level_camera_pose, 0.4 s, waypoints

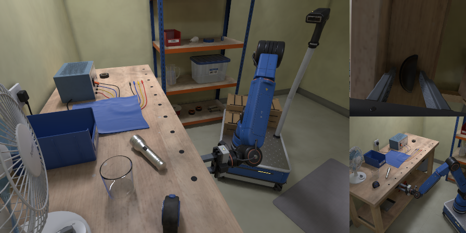R 37 555 503, -96 0 -28, 0 100 0, 56. Camera 1324, -1 53 85, 100 1 0
R509639376404500472500600500056

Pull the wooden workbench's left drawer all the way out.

R509639376404500472500600500001
